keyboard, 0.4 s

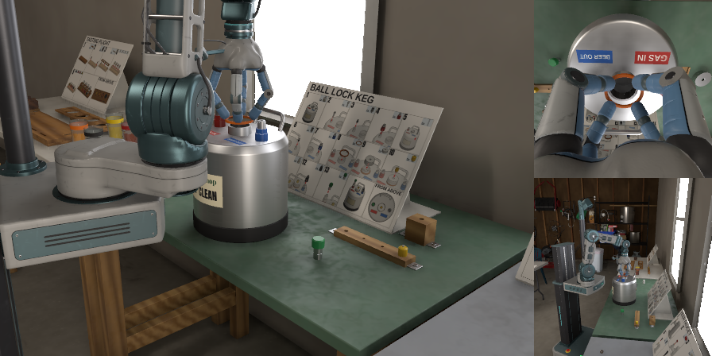R -58 293 1226, 0 100 0, 6 0 100, 41, tips 0 -29 156, 31 0 156, 0 32 156, -29 0 156. Base. Camera 554, 0 34 94, 100 -1 0

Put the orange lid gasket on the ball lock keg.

> d1 f9 s1 x15
